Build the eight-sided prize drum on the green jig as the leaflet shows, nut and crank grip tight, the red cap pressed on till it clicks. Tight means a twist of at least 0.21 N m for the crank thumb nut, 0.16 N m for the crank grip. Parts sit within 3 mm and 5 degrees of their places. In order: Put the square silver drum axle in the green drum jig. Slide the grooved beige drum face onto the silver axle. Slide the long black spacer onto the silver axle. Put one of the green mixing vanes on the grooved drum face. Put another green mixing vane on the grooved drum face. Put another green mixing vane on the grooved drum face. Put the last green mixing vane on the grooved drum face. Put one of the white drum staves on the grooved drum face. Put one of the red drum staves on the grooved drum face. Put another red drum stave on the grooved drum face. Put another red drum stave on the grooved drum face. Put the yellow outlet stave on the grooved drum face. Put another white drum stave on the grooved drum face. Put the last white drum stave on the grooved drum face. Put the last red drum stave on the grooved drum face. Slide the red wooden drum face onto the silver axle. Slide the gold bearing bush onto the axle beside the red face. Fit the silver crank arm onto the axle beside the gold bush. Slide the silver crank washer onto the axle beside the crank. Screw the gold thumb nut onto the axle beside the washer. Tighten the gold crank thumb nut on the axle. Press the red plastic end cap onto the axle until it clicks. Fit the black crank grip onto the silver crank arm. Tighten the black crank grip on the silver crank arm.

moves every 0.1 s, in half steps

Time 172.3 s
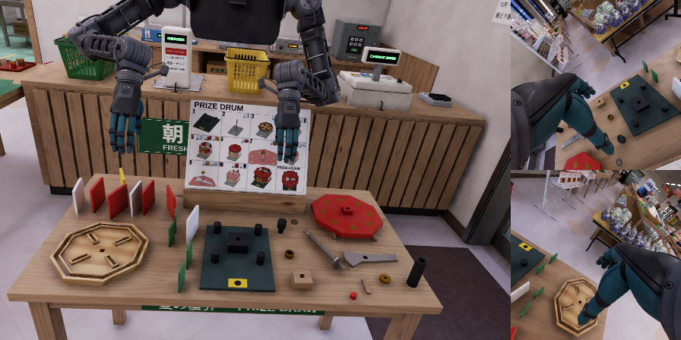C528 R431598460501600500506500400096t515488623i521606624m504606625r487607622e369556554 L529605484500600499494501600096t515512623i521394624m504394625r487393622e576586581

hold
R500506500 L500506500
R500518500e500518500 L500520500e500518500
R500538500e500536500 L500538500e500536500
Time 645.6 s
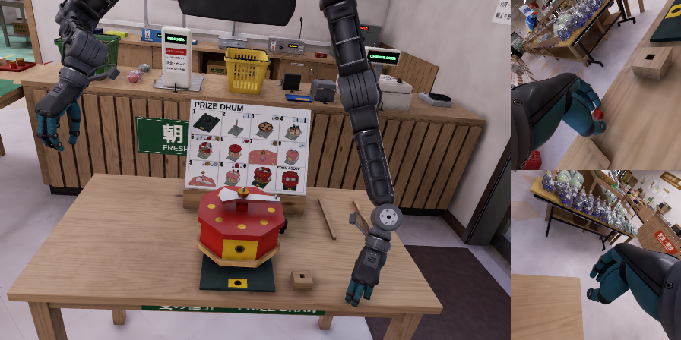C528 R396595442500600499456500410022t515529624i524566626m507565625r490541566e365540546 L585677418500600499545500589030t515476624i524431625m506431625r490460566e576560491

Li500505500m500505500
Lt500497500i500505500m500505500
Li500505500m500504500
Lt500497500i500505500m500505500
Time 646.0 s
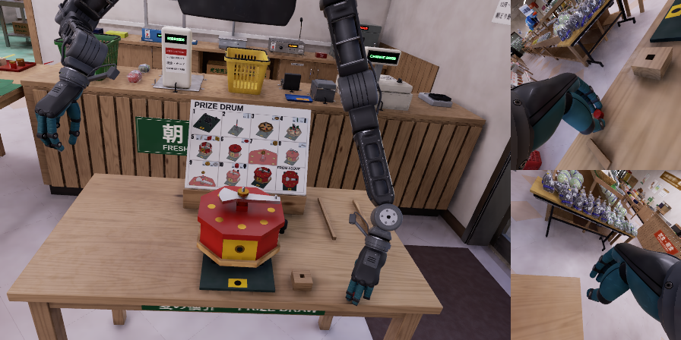C528 R396595442500600499456500410022t515529624i524566626m507565625r490541566e365540546 L585677418500600500545500589019t516472624i524438625m506437625r490460566e576560491

Lt499497500i500505500m500505500
Lt499497500i500505500m500505500
Lt500497500i500505500m500505500
Lt500501500i500506500m500505500
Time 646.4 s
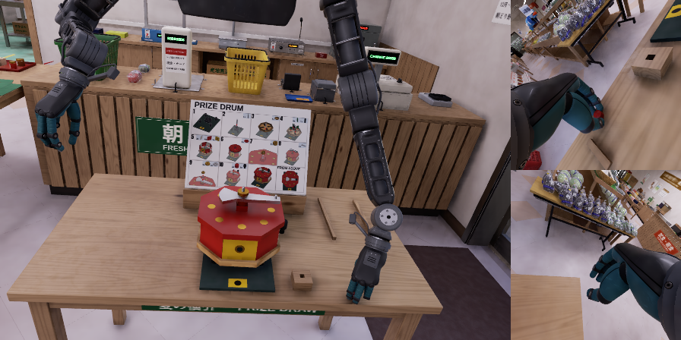C528 R396595442500600499456500410022t515529624i524566626m507565625r490541566e365540546 L585677418500600499545500589012t515470624i524443626m506443625r490460566e576560491

Lt500498499i500501499m500501499
Lt501493498i499502498m500501498r500500499
Lt501489497m500501498r500500497
Lt501491498i499503499
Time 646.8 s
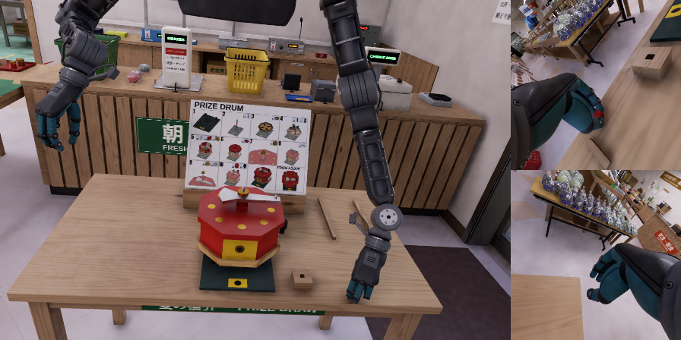C528 R396595442500600499456500410022t515529624i524566626m507565625r490541566e365540546 L585677418500600500545500589010t515469624i524444625m506443625r490460565e576560491

Lm500503499r500500497
Lt500494499i499505499m500504499r500500497
L503494499
L503484499r500500497
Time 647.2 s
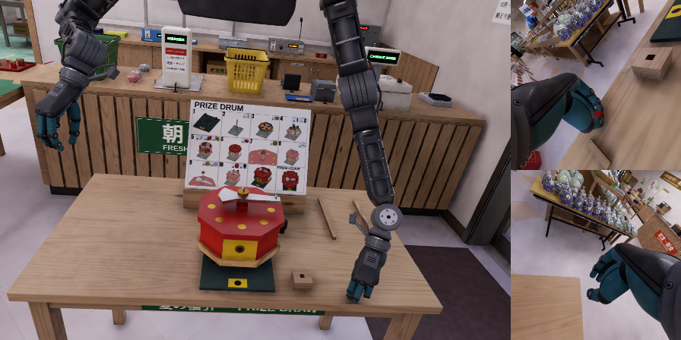C528 R396595442500600499456500410022t515529624i524566626m507565625r490541566e365540546 L585676418500600499545500589010t515469624i524444625m506444625r490460561e577560492

L497476510
L482476527t501492498i499503499r500499497
L467480544
L461478554
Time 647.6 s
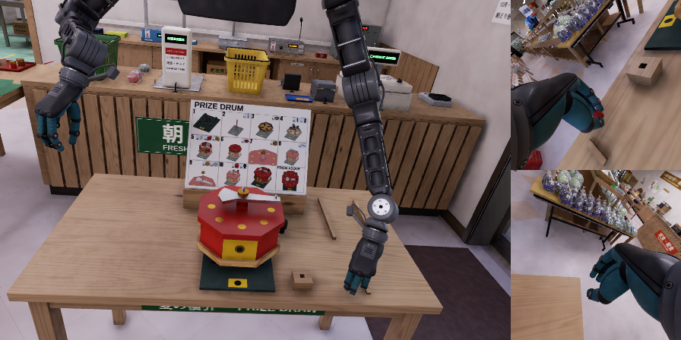C528 R396595442501600499456500410022t515529624i524566626m507565625r490541566e365540546 L583672421501600500545500589010t515469624i523444625m506444625r490459558e584561506

L462478552r500499499
L470482543
L480488526
L489494510r500499499
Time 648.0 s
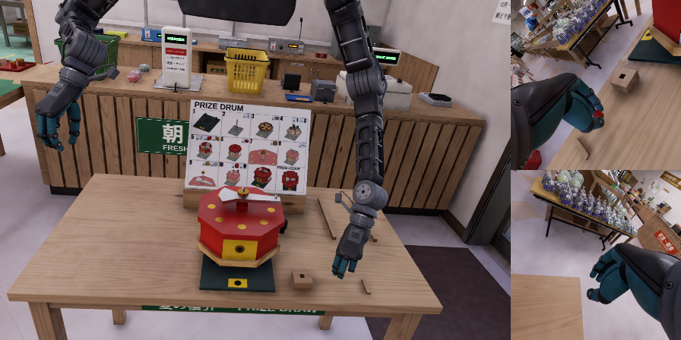C528 R396595442501600499456500410022t515529624i524566626m507565625r490541566e365540546 L575668431501600500545500589010t515469624i523444625m506444625r490458557e590559517

hold
hold
hold
L502484501t501490497i499504498
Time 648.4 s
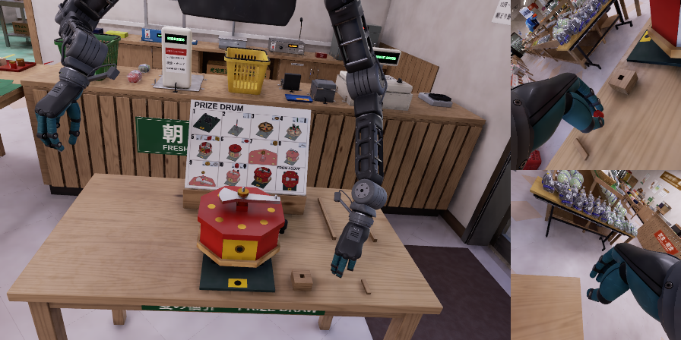C528 R396595442500600499456500410022t515529624i524566626m507565625r490541566e365540546 L575668431500600500545500589010t515468624i523444625m506444625r490457556e590559518

L502466501t501484495i499507497m499507497r500500501
L502436501t502482494i499509497m499508496
L495412501t502481494i498510497m499509496
L489394503r500500499
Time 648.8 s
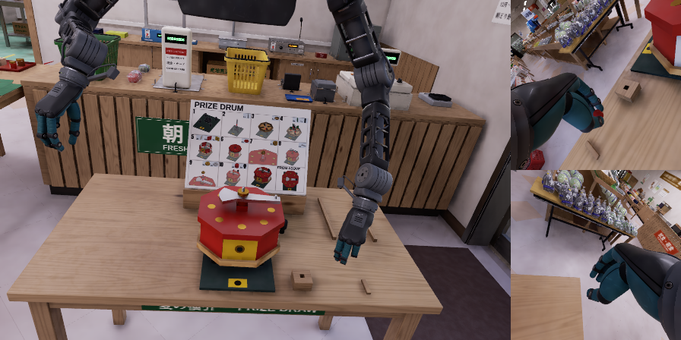C528 R396595442501600499456500410022t515529624i524566626m507565625r490541566e365540546 L574654432501600500545500589008t515467624i524444626m506444625r490457557e596555524

L480390507
L467392513i498511496
L450398517e504486553
L435410524e486498552
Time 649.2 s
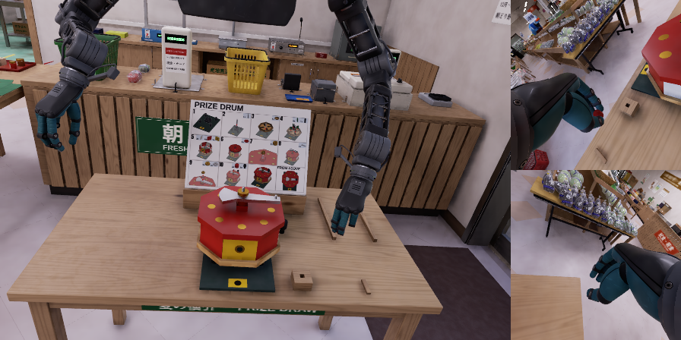C528 R396596442501600499456500410022t515529624i524566626m507565625r490541566e365540546 L567632434501600499545500589007t515467624i524444626m505444625r490457556e601550535

L418424529
L408440534
L400452536
L396462539
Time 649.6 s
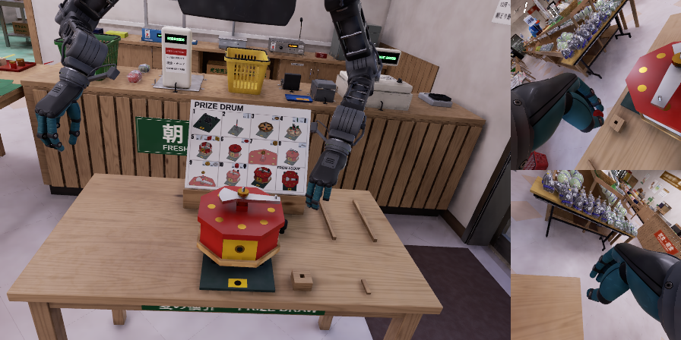C528 R396596442501600499456500410022t515529624i524566626m507565625r490541566e365540546 L548620441501600499545500589007t515467624i524444626m505444625r490457556e593552544

L393468539
L392474541
L391480540
L391486540
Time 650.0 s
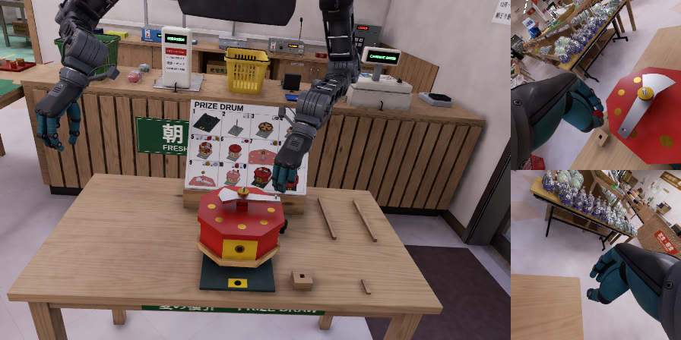C528 R396595442500600499456500410022t515529624i524566626m507565625r490541566e365540546 L529616448501600499545500589007t515467624i524444626m505444625r490457556e580557551

L392490538
L399500538
L411512533e457510507
L439524525e481508496
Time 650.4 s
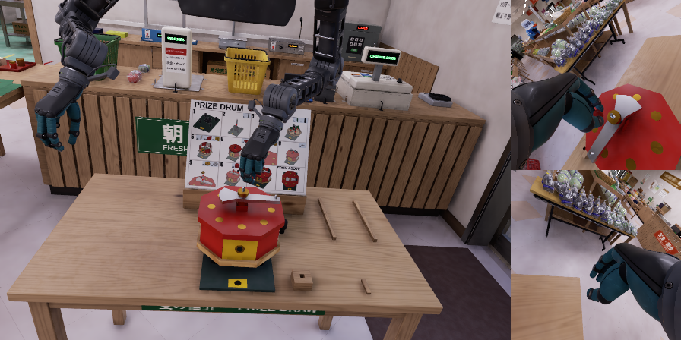C528 R396595442500600499456500410022t515529624i524566626m507565625r490541566e365540546 L508616456501600500545500589007t515467624i524444626m505444625r490457556e566560555

L469526510e492506493
L488518505e494502499
Le498500499
L502502501t501482494
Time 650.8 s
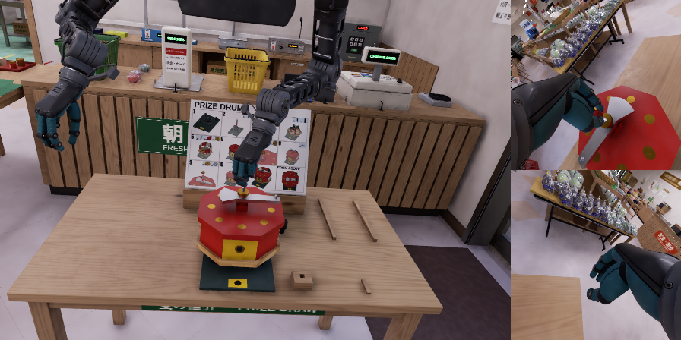C528 R396595442500600499456500410022t515529624i524566626m507565625r490541566e365540546 L504619457501600499545500589007t515467624i524444626m505444625r490457556e565560554

hold
hold
hold
L502504501501500503500
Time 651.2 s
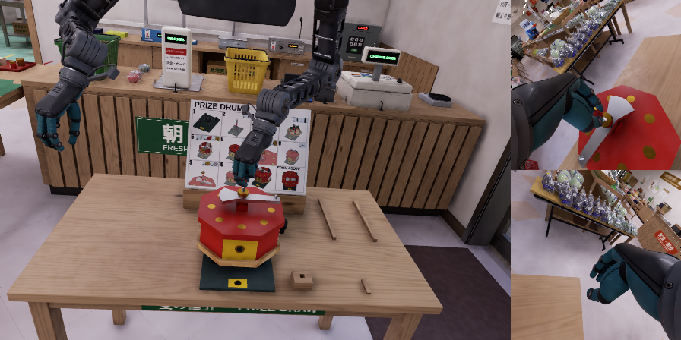C528 R396595442500600499456500410022t515529624i524566626m507565625r490541566e365540546 L504619457500600499545500589007t514467624i524445626m505444625r490457556e565560554

L501508503501500505500
L501508503
L500508500
L500508500
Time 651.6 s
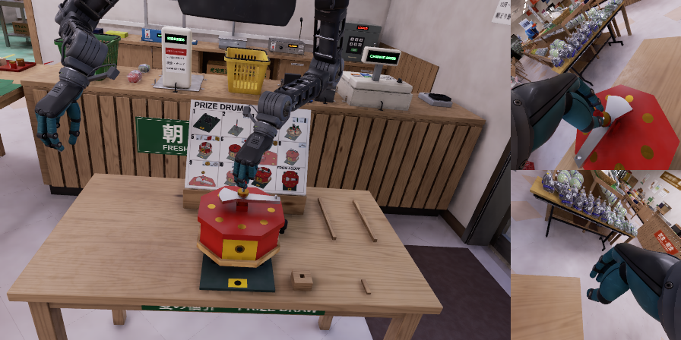C528 R396595442500600499456500410022t515529624i524566626m507565625r490541566e365540546 L504621458498600500545501589007t514467624i524445626m505444625r490457556e566560554

L500510500
L500510500
L500508500
hold
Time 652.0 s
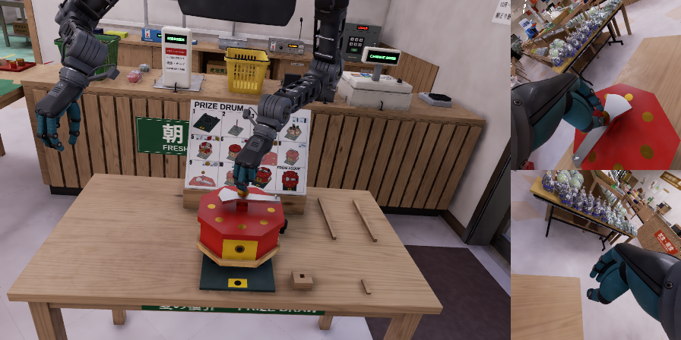C528 R396595442500600499456500410022t515529624i524566626m507565625r490541566e365540546 L504623458498600500545501589007t514467624i524445626m505444625r490457556e566560554

hold
hold
L500504500t503480493i497511495m500509496
L500508500t503479492i497512495
L500512500m500510495
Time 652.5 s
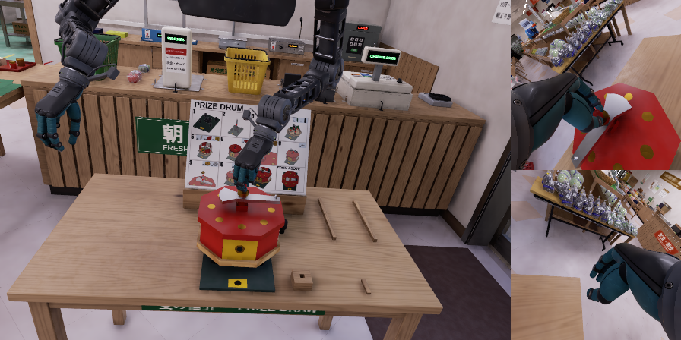C528 R396595442500600499456500410022t515529624i524566626m507565625r490541566e365540546 L504624458498600500545501589007t514467624i524445625m506444625r490457556e566560554

L500514500
L499518502
L499518502
Li498510496m500507497
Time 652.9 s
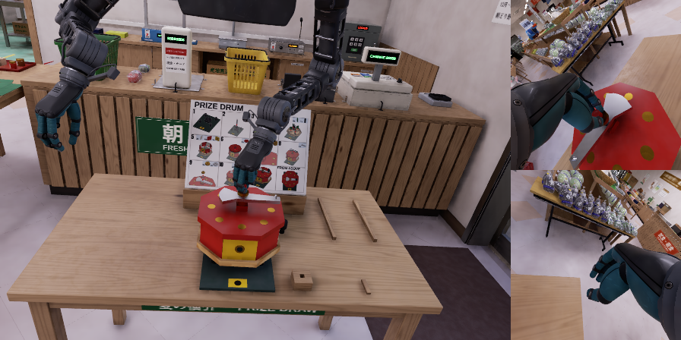C528 R396596442501600499456500410022t515529624i524566626m507565625r490541566e365540546 L504625457498600500545501589006t514467624i524447625m506446624r490457556e566560553

L501514503
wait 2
L501508503t503483495i498507497m500504499
L501504503t503487496i498505498m500502500
L501500503t502490497i498504498m500501500
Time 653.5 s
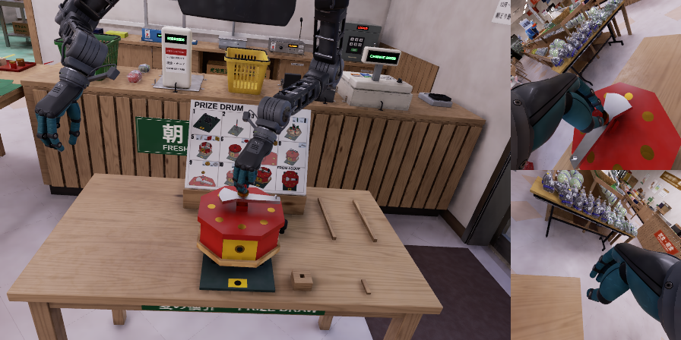C528 R396596442501600499456500410022t515529624i524566626m507565625r490541566e365540546 L504624457498600500545501589007t514467624i524446625m506445624r490457556e566560553

L499494502t502491498i499503499m500501500
L499492502t502493499
L499490502t501494499m500501500r500500501
L499490502t501495499
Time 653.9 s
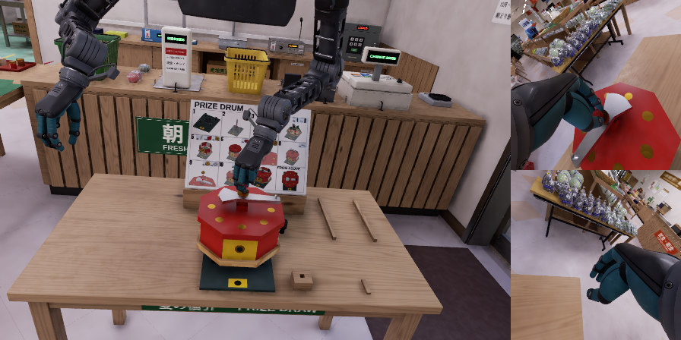C528 R396595442501600499456500410022t515529624i524566626m507565625r490541566e365540546 L504624458498600500545501589009t515467624i524444626m506443626r490457556e566560554

Lr500501502
L498494499t501496499r500501502
Lt501497499i499504499
Lr500500502
Lt501498499i499502499m500501499r500500501
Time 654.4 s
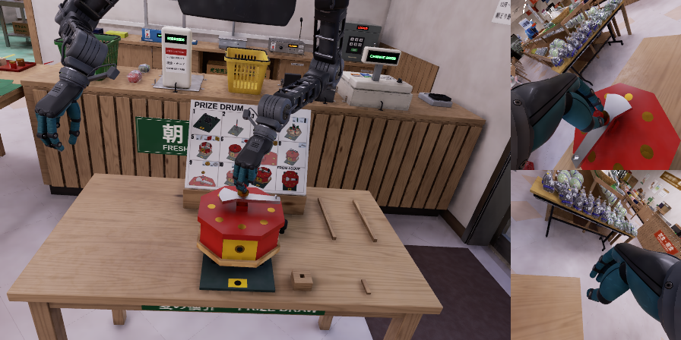C528 R396595442500600499456500410022t515529624i524566626m507565625r490541566e365540546 L504623458498600500545501589010t515468624i524444626m506442626r490458559e566560554

Lt500499500i500500499m500501500r500500499
Lt500501500i500497500m500498500
Lt500503500i500495500m500496500
Lt500509500i500487500m500488499r500501502
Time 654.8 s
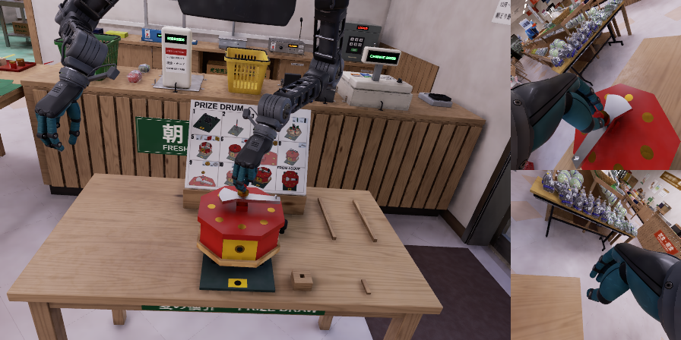C528 R396595442500600499456500410022t515529624i524566626m507565625r490541566e365540546 L504623458498600500545501589016t514471624i524440626m506439626r490458558e566560554

Lt500509500r500501505
Lt500504500i500493500m500493499r500501506
Lr500501505
Lr500500503
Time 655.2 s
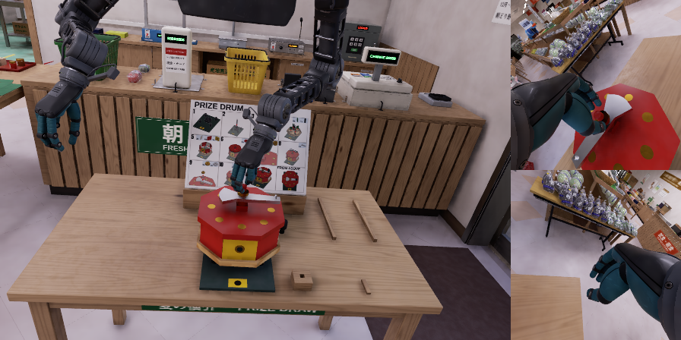C528 R396595442500600499456500410022t515529624i524566626m507565625r490541566e365540546 L504623458498600500545501589031t514477625i524431626m506430625r490460564e566560554

Lm500501500r500500502
L500494500t500504500i500495500m500496500
L500482500r500500501
L506472497
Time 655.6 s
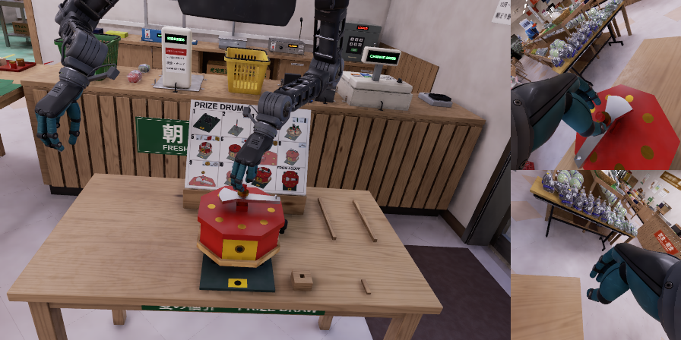C528 R396595442501600499456500410022t515529624i524566626m507565625r490541566e365540546 L504620458498600500545501589038t514480625i524426626m506427625r490460566e566560554

L517472494
L535482492
L549496499500496500500
L554504504500494500500
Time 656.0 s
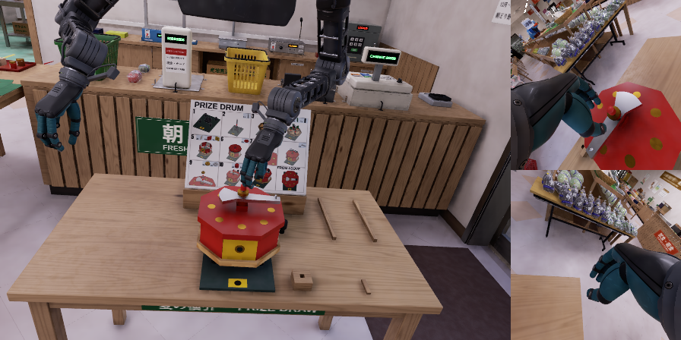C528 R396595442501600499456500410022t515529624i524566626m507565625r490541566e365540546 L512618457498600500543501590039t514480624i524426626m506426625r490460566e571559554

L547506507500494500500
L531504502
hold
L503500499
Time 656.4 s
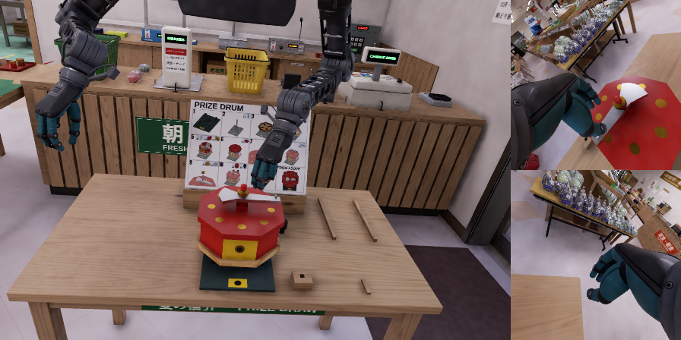C528 R396595442501600499456500410022t515529624i524566626m507565625r490541566e365540546 L517618457498600500542501591039t514480624i524426626m506426625r490460566e575556556

hold
hold
hold
Le527498481
Le559494458
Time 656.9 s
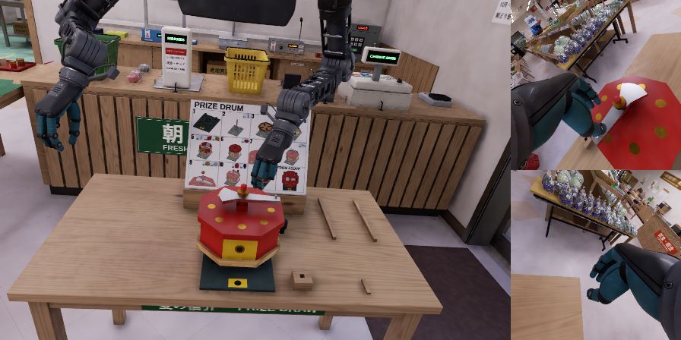C528 R396595442500600499456500410022t515529624i524566626m507565625r490541566e365540546 L517618458498600500542501591039t514480624i524426626m506426625r490460566e577556555

Le576490442
Le574488437
Le570484432
Le565482429
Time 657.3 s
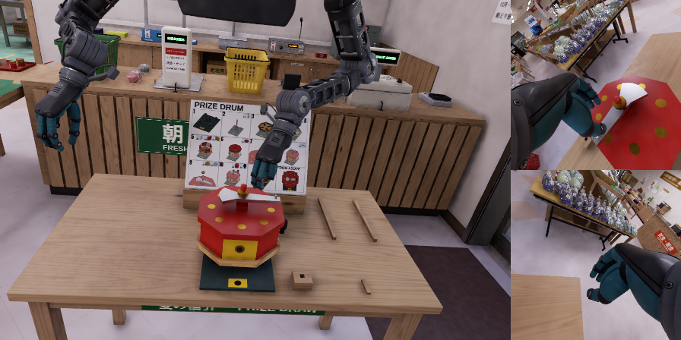C528 R396596442500600499456500410022t515529624i524566626m507565625r490541566e365540546 L517618458498600500542501591039t514480624i524426626m506426625r490460566e592554543

Le558478429
Le551478428
Le545476427
L498500499e538476427
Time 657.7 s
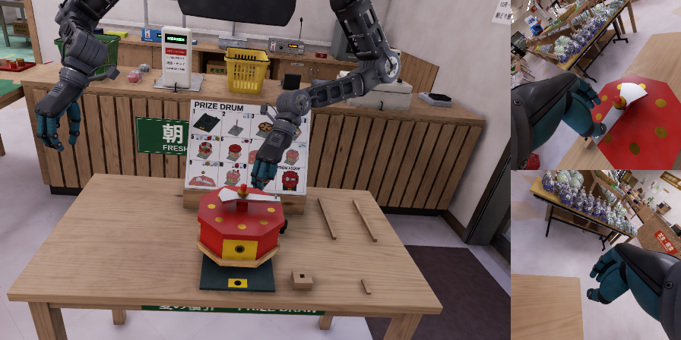C528 R396596442500600499456500410022t515529624i524566626m507565625r490541566e365540546 L517618458498600500542501591039t514480624i524426626m506426625r490460566e603549529

Le526480444
L500500500
hold
hold
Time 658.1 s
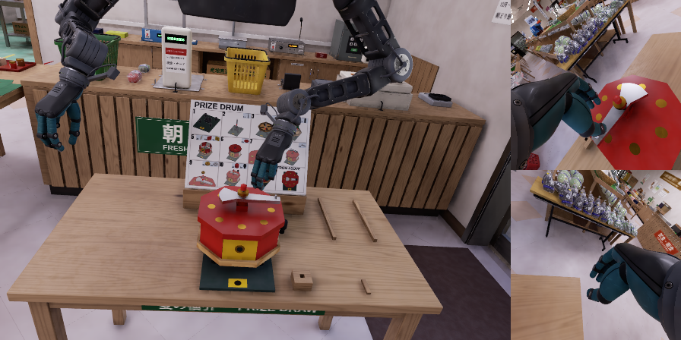C528 R396596442500600499456500410022t515529624i524566626m507565625r490541566e365540546 L517618458498600500542501591039t514480624i524426626m506426625r490460566e606547522

hold
L511502504500496500500
L529504510501494498500
L551506516501488498500
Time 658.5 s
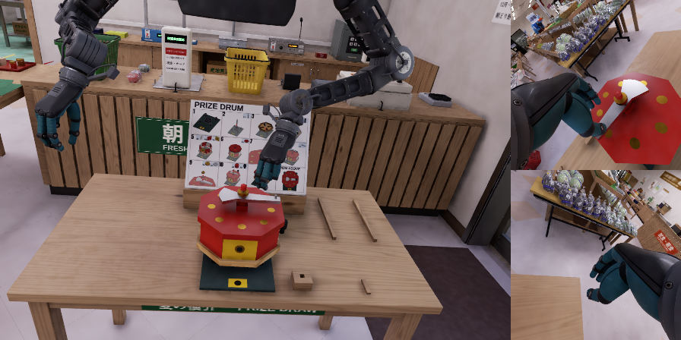C528 R396595442501600499456500410022t515529624i524566626m507565625r490541566e365540546 L521619459499600500539501592039t514480624i524426626m506426625r490460566e607545523

L567508521500486500500
L573514529500484500500
L573518534500482500500
L561520534498484499500e524462526
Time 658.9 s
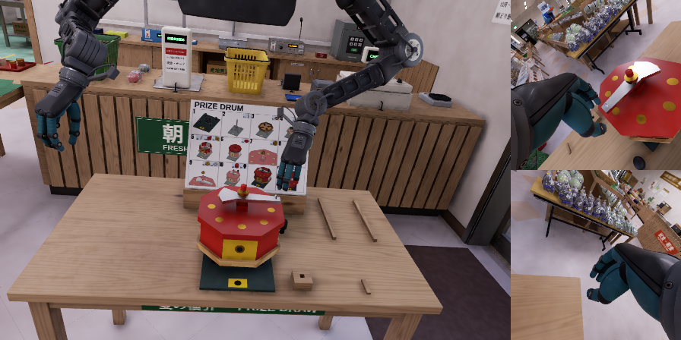C528 R396595442501600499456500410022t515529624i524566626m507565625r490541566e365540546 L535622465498600500528501596039t514480624i524426626m506426625r490460566e614536529

L554522534499486497500
L550528534501486498500
L548534537500484500500
L540538535500484500500
